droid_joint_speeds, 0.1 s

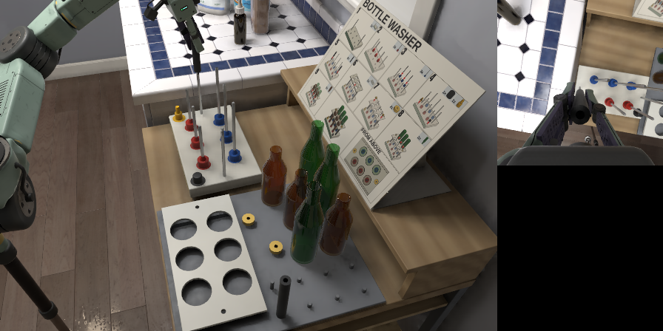R joints -86 102 63 78 -95 -102 -7, 665 409 1065, 29 5 -96, 18 -98 0, 18. Torso joints 614. Base. Camera 526 -566 1582, 20 68 -70, 96 -27 1

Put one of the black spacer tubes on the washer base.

[-0.07, -0.18, 0.05, 0.23, 0.09, 0.09, -0.08, 0.93, -0.001, 0.000, 0.000, 0.00]
